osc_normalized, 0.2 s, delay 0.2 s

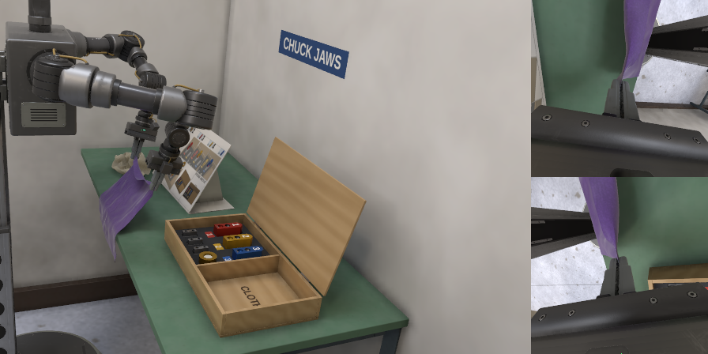R 385 -110 162, -28 17 -94, 96 2 -28, 2. L 380 191 162, -27 -18 -95, -96 -1 27, 2. Base. Camera -34 -1774 880, 42 84 -35, 91 -40 12

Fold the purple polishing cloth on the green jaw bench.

[0.111, 0.004, -0.046, 0.000, -0.047, 0.001, 1.00, 0.112, 0.002, -0.047, 0.001, -0.048, -0.002, 0.92, 0.000, 0.000, 0.000]
